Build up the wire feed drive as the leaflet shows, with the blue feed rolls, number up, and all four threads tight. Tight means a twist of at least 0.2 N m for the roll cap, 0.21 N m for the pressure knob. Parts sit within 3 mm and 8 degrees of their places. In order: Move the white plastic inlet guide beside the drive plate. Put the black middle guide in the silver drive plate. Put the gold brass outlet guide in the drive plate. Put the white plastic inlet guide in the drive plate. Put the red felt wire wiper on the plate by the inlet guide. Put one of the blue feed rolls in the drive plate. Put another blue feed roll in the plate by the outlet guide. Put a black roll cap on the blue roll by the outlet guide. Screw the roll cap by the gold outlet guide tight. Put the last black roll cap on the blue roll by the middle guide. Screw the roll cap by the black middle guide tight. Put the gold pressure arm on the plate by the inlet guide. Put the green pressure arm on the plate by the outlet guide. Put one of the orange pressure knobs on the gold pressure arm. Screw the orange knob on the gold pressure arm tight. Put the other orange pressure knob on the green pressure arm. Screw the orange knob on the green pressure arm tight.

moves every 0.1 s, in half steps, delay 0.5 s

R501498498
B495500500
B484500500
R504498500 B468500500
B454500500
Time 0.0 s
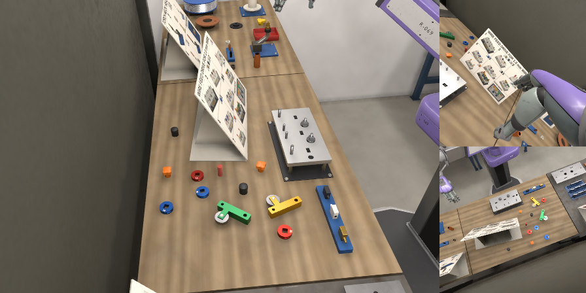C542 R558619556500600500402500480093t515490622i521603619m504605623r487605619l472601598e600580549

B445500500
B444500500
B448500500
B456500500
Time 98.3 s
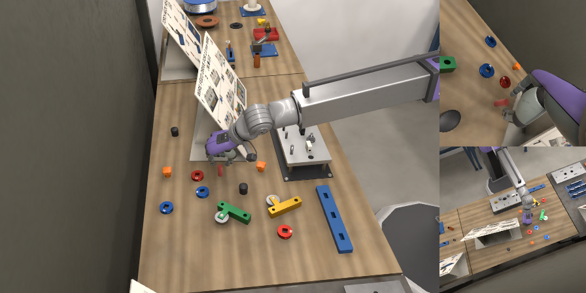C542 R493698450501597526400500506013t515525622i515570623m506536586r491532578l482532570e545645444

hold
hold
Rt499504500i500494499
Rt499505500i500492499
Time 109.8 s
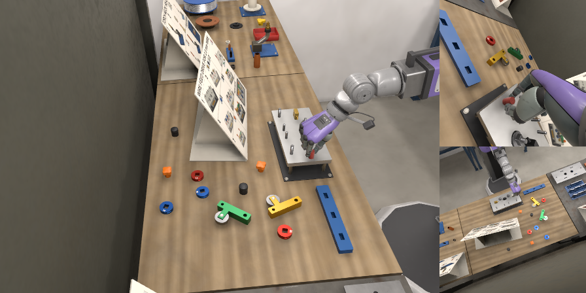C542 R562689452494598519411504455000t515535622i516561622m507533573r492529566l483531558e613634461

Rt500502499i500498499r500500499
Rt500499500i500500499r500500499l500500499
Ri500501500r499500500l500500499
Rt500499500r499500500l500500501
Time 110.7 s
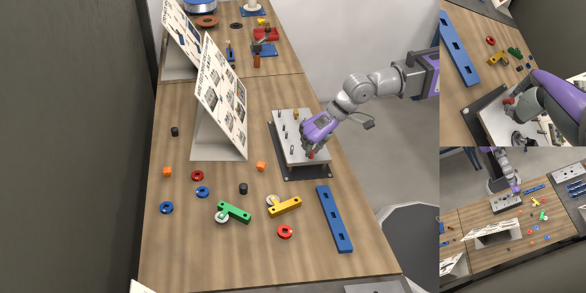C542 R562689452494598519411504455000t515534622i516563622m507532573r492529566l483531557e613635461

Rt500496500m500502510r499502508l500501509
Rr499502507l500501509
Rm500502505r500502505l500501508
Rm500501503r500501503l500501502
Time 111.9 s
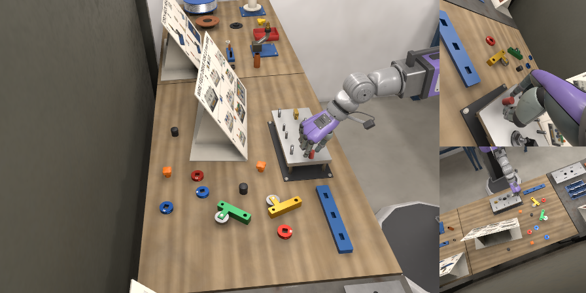C542 R562688452494598519411504455011t515527622i515568623m506536586r491531578l482532569e613633461

R498474520481518496500t500491500i500508500
R499480513488512497500t500489500i500510500
R501486510491508499500i500508500
hold
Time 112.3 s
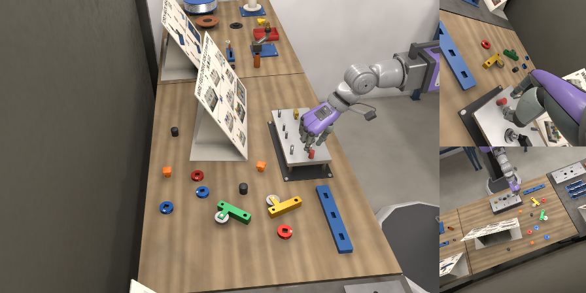C542 R562680453497599513408502460011t515527622i515569623m506536587r491531578l482532570e613627465

R501498503
hold
hold
hold
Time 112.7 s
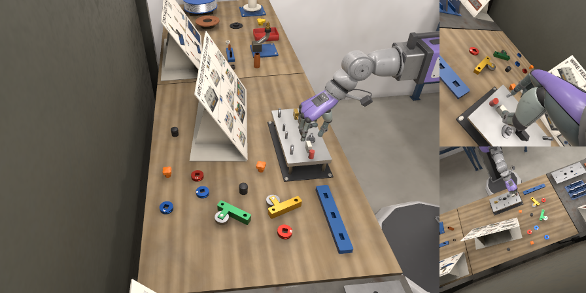C542 R562675456500600501405500470026t515516622i515579623m506536587r491531578l482532570e612624469

B502503500
B507510500
B513519500
B519527501
B524535501
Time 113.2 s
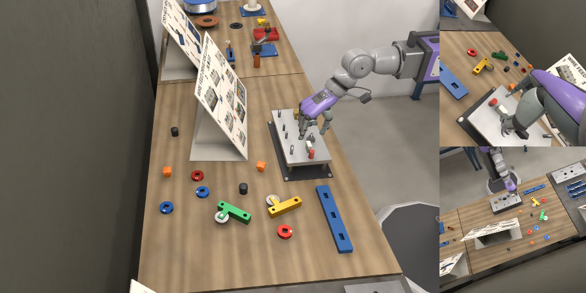C542 R562675456500600500404500471030t515514622i515582623m506536587r491531578l482532570e612624469

B529542500
B533547500
B536552501
B538555501
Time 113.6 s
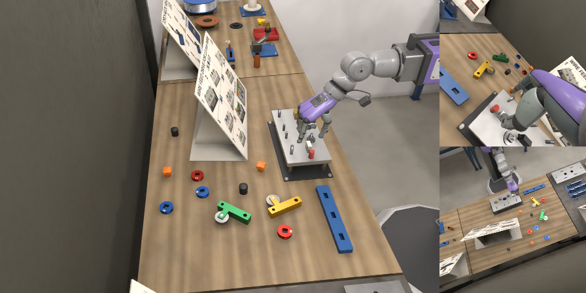C542 R558675449499600500404499471030t515514622i515582623m506536587r491531578l482532570e609624462

B540557501
B541559501
B540558501
B539556501
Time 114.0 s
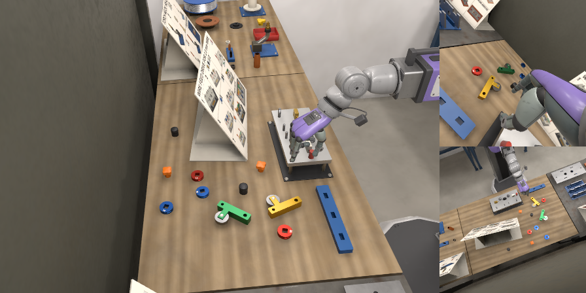C542 R549675427500600500404500471030t515514622i515582623m506536587r491531578l482532570e600624440

B537553501
B534548500
B529542500
B524535501
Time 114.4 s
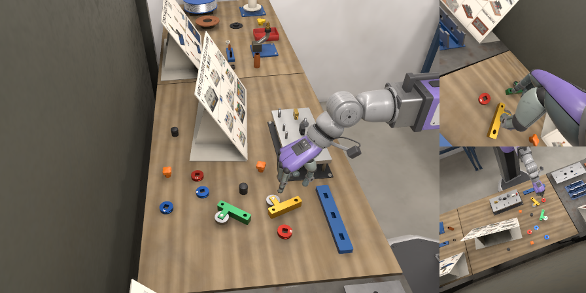C542 R538675399500600500404500471030t515514622i515582623m506536587r491531578l482532570e589624413

B519528501
B514520500
B508511500
hold
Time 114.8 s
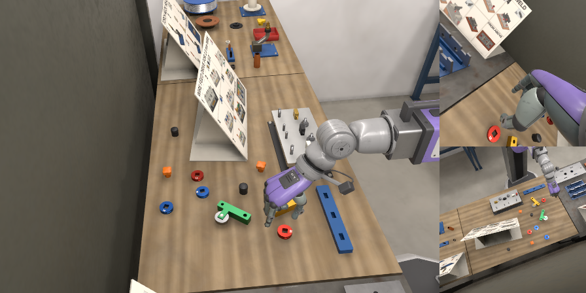C542 R528675376500600500404500471030t515514622i515582623m506536587r491531578l482532570e579624390

hold
hold
hold
R494500510
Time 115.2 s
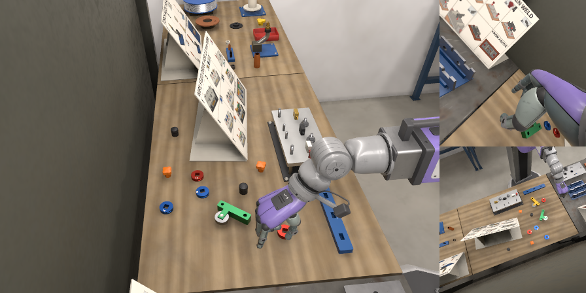C542 R524675366500600500404500470030t515514622i515582623m506536587r491531578l482532570e575624380

R487504522
R476510537500502500500
R469514549
R462516559500502500500
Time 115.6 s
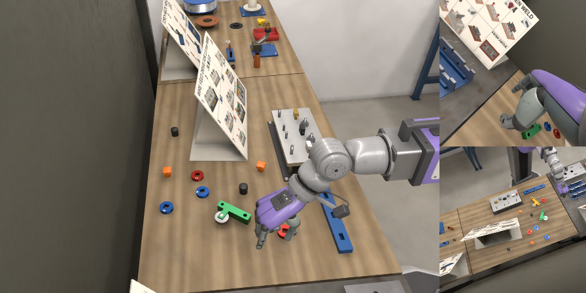C542 R524675366500600500404500470030t515514622i515582623m506536587r491531578l482532570e575624379

R458516566500502500500
R455516571
R455516571500504500500
R454518570
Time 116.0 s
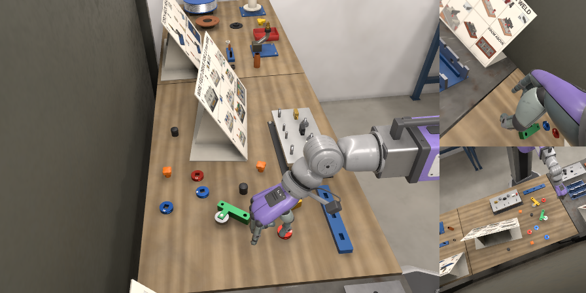C542 R520677372500600500404500471030t515514622i515582623m506536587r491531578l482532570e571626384

R452518569
R454518570502502501500
R457518572502504501500
R457518572
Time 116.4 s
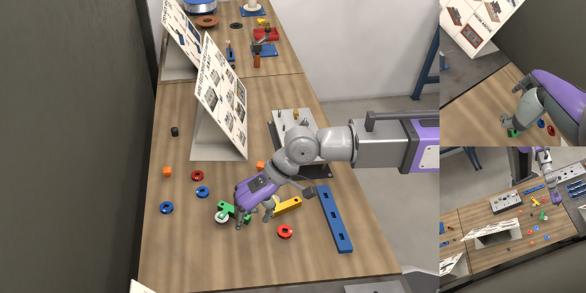C542 R511681386500600500404500472030t515514622i515582623m506536587r491531578l482532570e562629395

R454516570
R453518572500502500500
R454518570500504500500
R454520573
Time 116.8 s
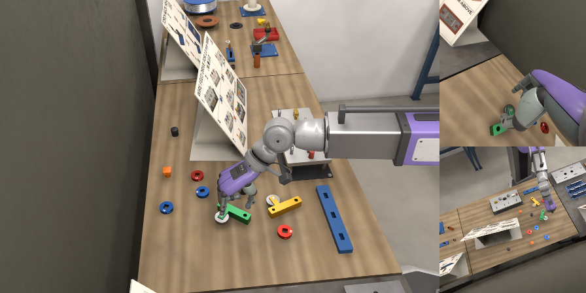C542 R501685400500600500403500474030t515514622i515582623m506536587r491531578l482532570e552632406

R455518571
R457524565501502503500
R461532558
R471540545502502501500
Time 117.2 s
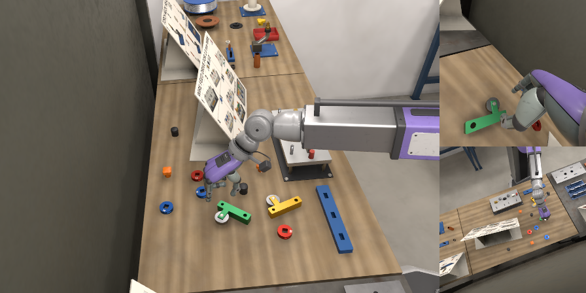C542 R492689414501600500403501476030t515514622i515582623m506536587r491531578l482532570e542636419

R479542532
R489532519
R493522512
hold
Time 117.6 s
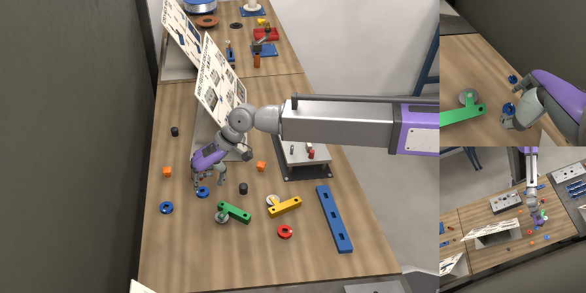C542 R483694427500600500403500477030t515514622i515582623m506536587r491531578l482532570e533640430

hold
R503498499
hold
hold
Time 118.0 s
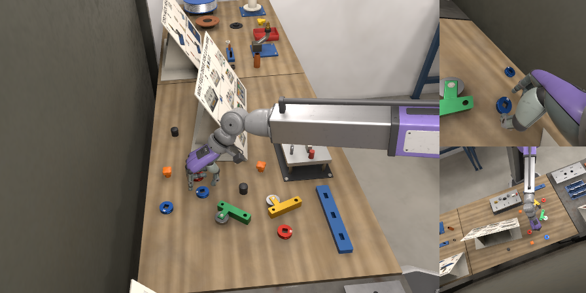C542 R479701432500600500403500477030t515514622i515582623m506536587r491531578l482532570e529647434

hold
hold
hold
R501498498
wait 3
R503500499t500501500
R503504499i500501500
R504508500t500506499i500496500m500499497r500499497l501500498
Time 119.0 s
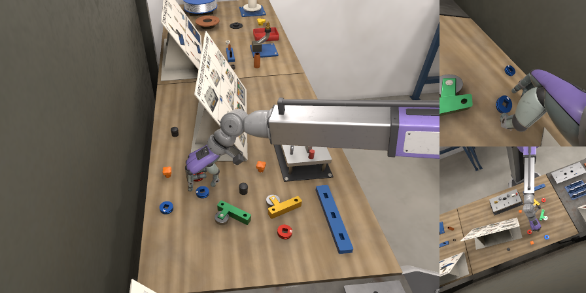C542 R479702432500600500403500477030t515514622i515582623m506536587r491531578l482532570e529647434

R504512500t500501500i499500500m501500500r500500499l500500501
R504512500i500502500m500500501l500500501
R502512501t500504500i500497500m500500499r500500499l501500500
R502510501t500499501i500499500m500500501r500500501l500501501
R502506501t500501500m500500501r499500500l500500501
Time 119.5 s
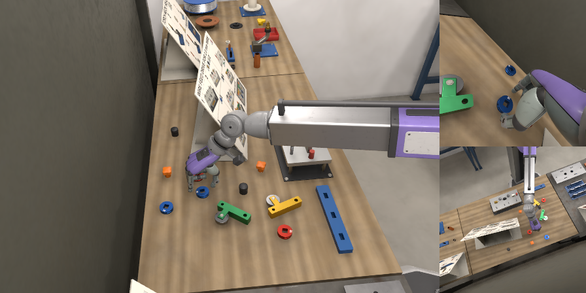C542 R479703432500600500403500477028t515516622i515581623m506536586r492531578l482532570e529648434

R503502499t501506499i501496500m500499497r500499496l501500498
Rt500498500i500501500m500501500r500500499l500500501
Rt500501500i500499500m499500500l501500500
R500498500t500495501i500502500m500501502r500500502l500501502
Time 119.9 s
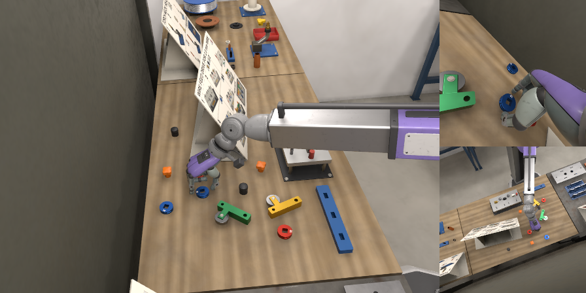C542 R480706432500600500403500477024t515518622i515579623m506536586r492531578l482532570e529651434

Rt500497500i500501500m500500501r500500501
hold
hold
hold
R503500499
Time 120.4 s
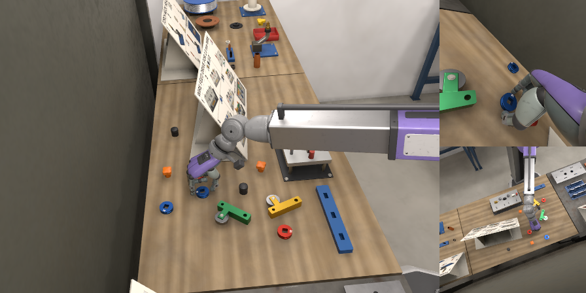C542 R480706432500600500403500477024t515518622i515579623m506536586r491531577l482532570e529651434

hold
R503500499
hold
R500500500
R500500500
hold
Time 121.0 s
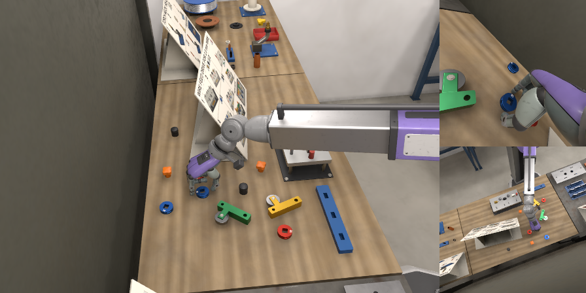C542 R480706432500600500403500477028t515515622i515580623m506536587r491531578l482533570e529651434

R503500499
hold
R502498501
hold
hold
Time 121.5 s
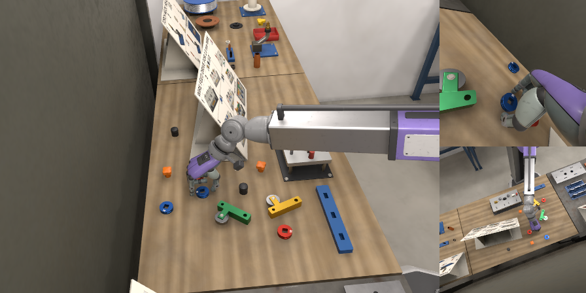C542 R480707432500600500403500477027t515515622i515580623m506536587r491531578l482533570e529652434

Rt500499501
R501498498
hold
Ri499502500
Rt500503500i499500500
Rt501504500i500499500
Ri500499500
hold
Ri500499500
Ri500498500
Rt500497500
hold
Ri500499500
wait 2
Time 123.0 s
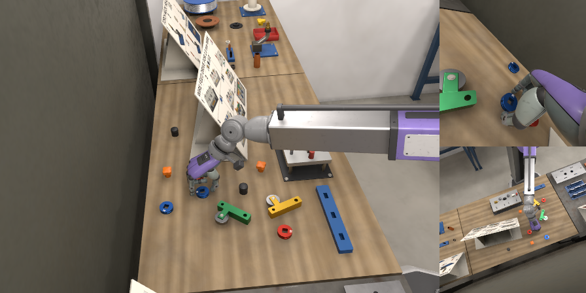C542 R479707432500600500403500477025t515517622i515578623m506536587r491531578l482533570e529651434

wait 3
Rt500503499i500501500r500500499l501500500
Rt501508499i501496500m500499497r500499496l501499498
Rt501512498i501491500m500498496l502499496
Rt501511498i501491499m500498496r500499496
Rt500514497i500487498m500498496r500499496l502499496
Ri500487498m500498496r500499496l501499496
Ri501487498m500499496r500499496l501499496
Rt501513497m500499496r500499496l501500496
Rm500499496r500499496l501500497
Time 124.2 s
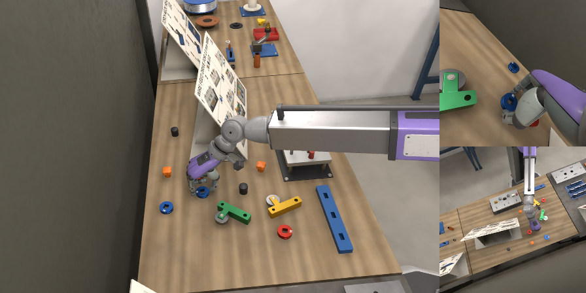C542 R479707432500600500403500477016t516523621i516574623m506535584r492531575l483532567e529652434

Rm500499496r500499496l501500497
Rm500499496r500499496l500500498
hold
R503496499m500500497r500500497l500501499
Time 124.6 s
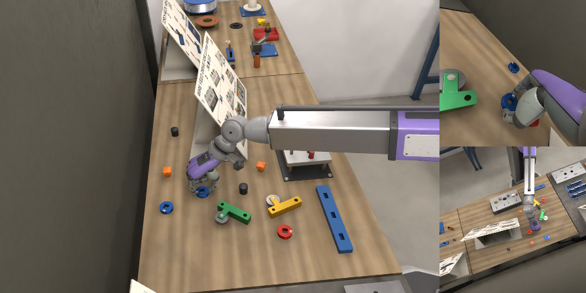C542 R479707432500600500403500477014t515523621i515573623m506533579r492529571l483530562e529652434

hold
R503492499
R500490500m500501498r500501497
R502490501
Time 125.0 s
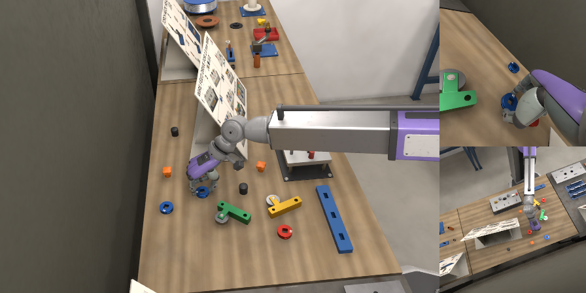C542 R479707432500600500403500477014t515523622i515573623m507532573r492528566l483531558e529652434

R502490501
hold
R503492499
hold
hold
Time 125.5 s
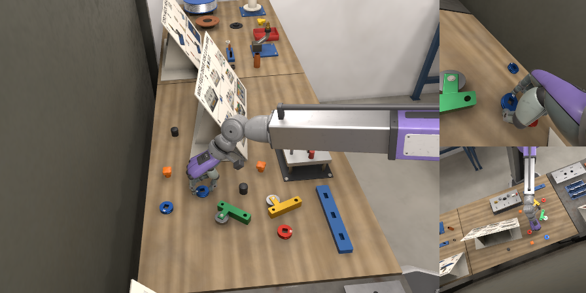C542 R479706432500600500403500477014t515523622i515573623m507533570r492529564l483531557e529651434

hold
R504488500
R511476502
R519462504
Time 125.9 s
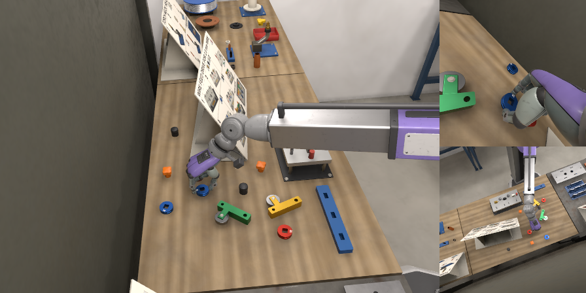C542 R480705432500600500403500477014t515523622i515573623m507533570r492529564l483531557e529650434

R525452505
R531442507
R539440509
R549450515500502500500
R561464522498504499500
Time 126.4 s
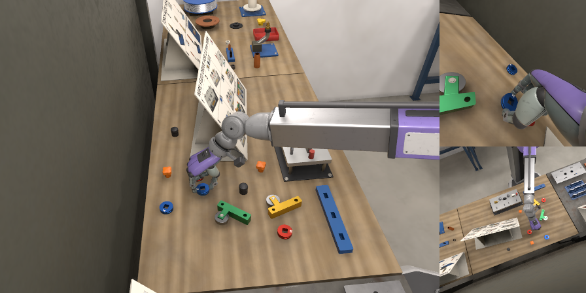C542 R481702432500600500403500477014t515523622i515573623m507533570r492529564l483531557e531647434

R567474528498504499500
R570480530500506500500
R571482533501506498500
R569482532
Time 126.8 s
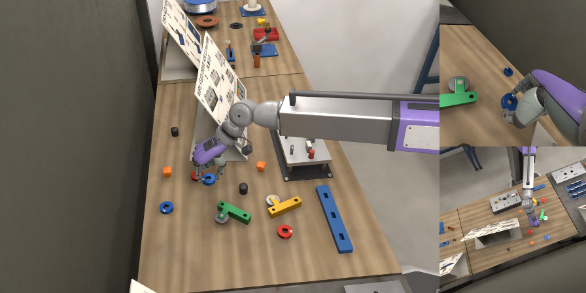C542 R487691433500600500403500477014t515523622i515573623m507533570r492529564l483531557e538637435

R567482533499504497500
R565482532499506497500
R565482532501506498500
R569482532501506498500
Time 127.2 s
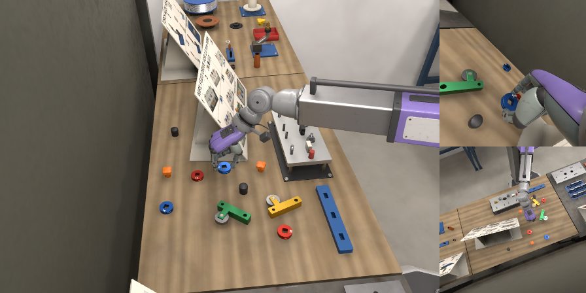C542 R500687439500600500402500481014t515523622i515573623m507533570r492529564l483531557e552634439

R570482530
R570482530500504500500
R569482529500506500500
R570482530499506497500
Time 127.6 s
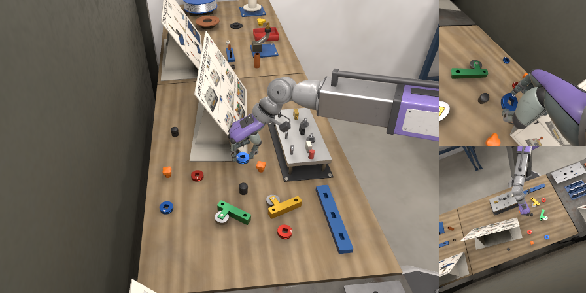C542 R513683446501600500401501485014t515523622i515573623m507533570r492529564l483531557e564631443

R569484529499504497500
R568486531501504498500
R569490532501504498500
R567494533
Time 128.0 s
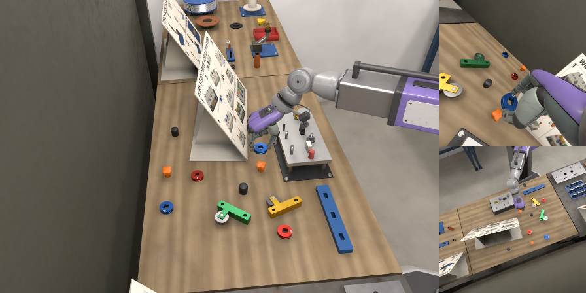C542 R527680452501600500401501488014t515523622i515573623m507533570r492529564l483531557e577628447

R566500534
R566504537
R568506538
R565508536
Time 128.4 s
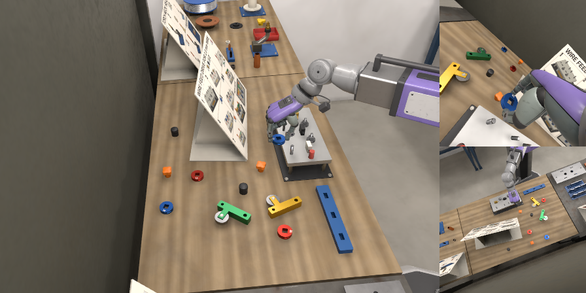C542 R541677458501600500400501491014t515523622i515573623m507533570r492529564l483531557e590626450

R554514527
R542518520
R528520512
R518518506
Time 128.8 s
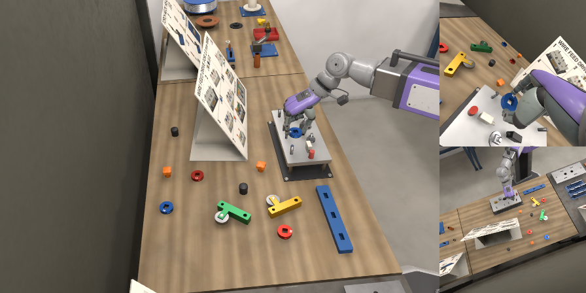C542 R554678465502600500400502492014t515523622i515573623m507533570r492529564l483531557e601626455

hold
R503502499
hold
hold
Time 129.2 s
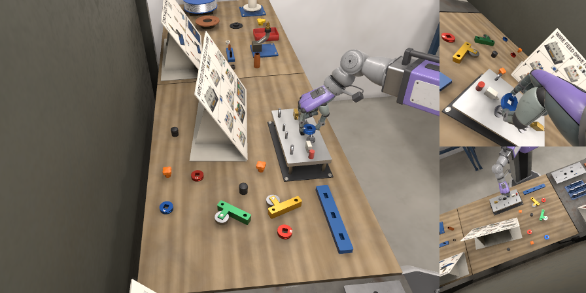C542 R565681471502600500400502492014t515523622i515573623m507533570r492529564l483531557e609629459

hold
hold
hold
R498500499
hold
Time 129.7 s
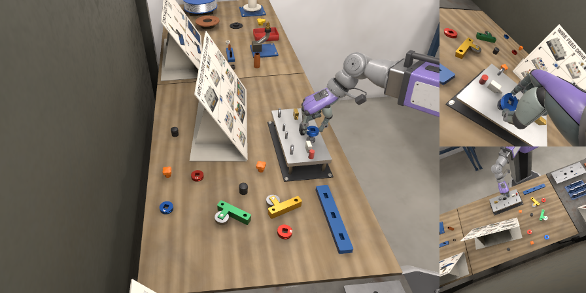C542 R566683471502600500400502492014t515523622i515573623m507533570r492529564l483531557e609630459

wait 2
R501500498
R499500497
R498502496
R498504496
R499506497
R501506498
R501506498
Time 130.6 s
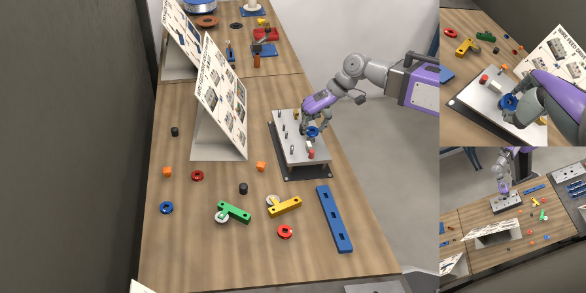C542 R566683471502600500400502492014t515523622i515573623m507533570r492529564l483531557e609630459

hold
R498500499
Rt500514496
R500500500
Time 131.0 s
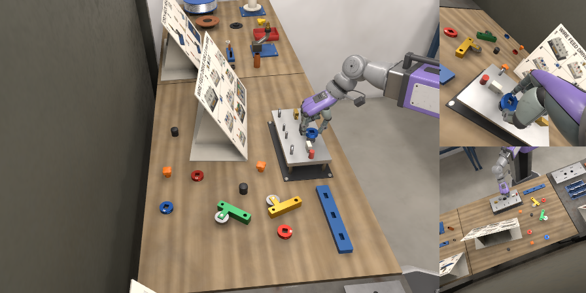C542 R566685471502600500400502492014t515523622i515573623m507533570r492529564l483531557e609631458

hold
hold
hold
hold
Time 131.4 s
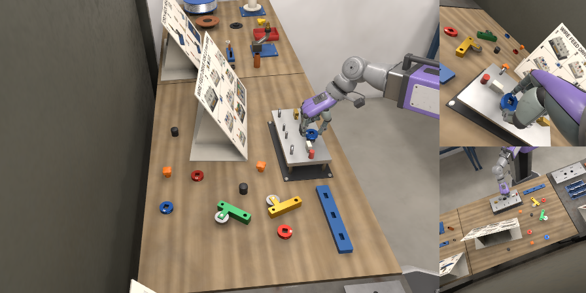C542 R565685470502600500400502492014t515523622i515573623m507533570r492529564l483531557e609632458

R501498498500502500500t502514497
R503498499497504501500
hold
R502500501
R500502500
R500502500
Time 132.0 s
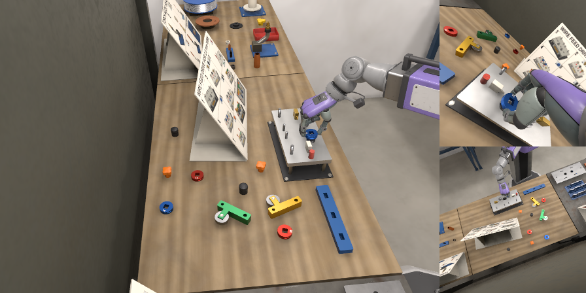C542 R565686470502600500400502492014t514524621i515573623m507533570r492529564l483531557e609632458

R500502500
R500502500
R500504500
R500504500
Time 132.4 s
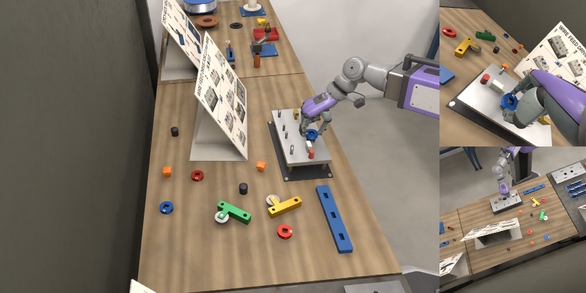C542 R566686471502600499400502494014t514524622i515573623m507533570r492529564l483531557e609632459

R502504501
R500504500
R500504500
R501504498
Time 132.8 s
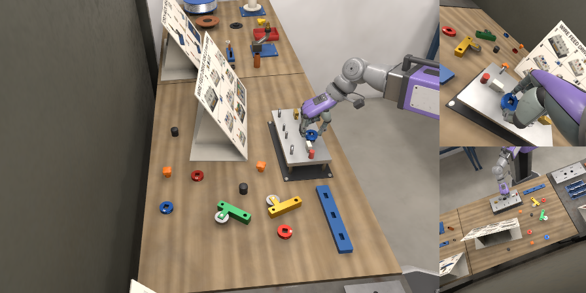C542 R566687471502600499400502494014t514524622i515573623m507533570r492529564l483531557e609633459

R501504498
R501504498
R500504500
hold
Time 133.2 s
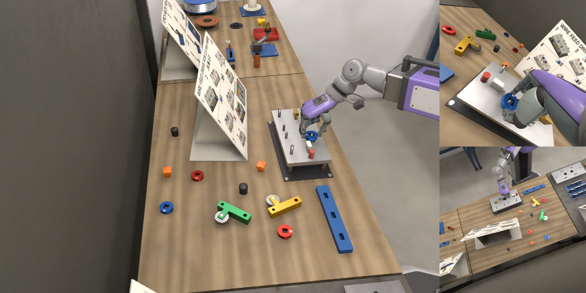C542 R566688471502600499400502494014t515524622i516573623m507533570r492529564l483531557e609634459

R500502500
R501502498
R501502498
R500498500
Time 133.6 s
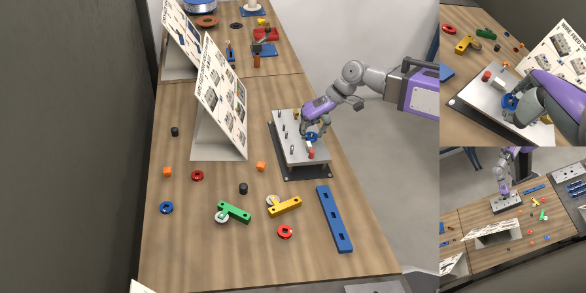C542 R566689471502600499400502494014t515524622i516573623m507533570r492529564l483531557e609635459

R500498500
hold
hold
hold
Rt503514496i501487498
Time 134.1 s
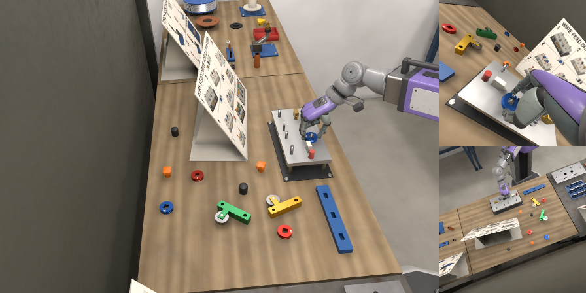C542 R566689471502600499400502494014t515524622i515573623m507533570r492529564l483531557e609635459

Rt502510498i501491499
Rt500503500i500497500r500500499
Rt499500500i500501500r500500499l501500500
Rt499499500r499500500l500500499
Ri500501500r499500500l499500500
Rt500499500r500500499l500500501
Rt500497500i500503500r501500500
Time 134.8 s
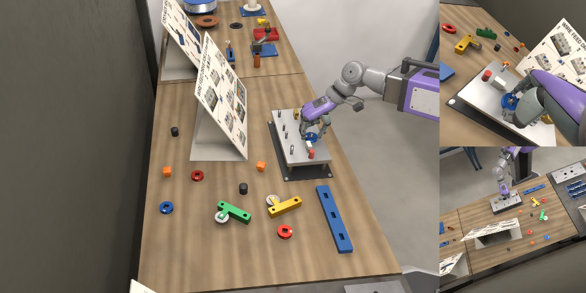C542 R566689471502600499400502494016t515522622i515575623m507533570r492529564l483531556e609635459

Rt500491500i500507500m500501506r500500503l500500502
Ri500506500m500502509r499501507l500500506
Ri500503500m500502509r499501505l500500510
Rm500502506r500500506l500500505
Rr500500505l500501507
Rm500501503r500501504l500501506
Rm500501503l500501505
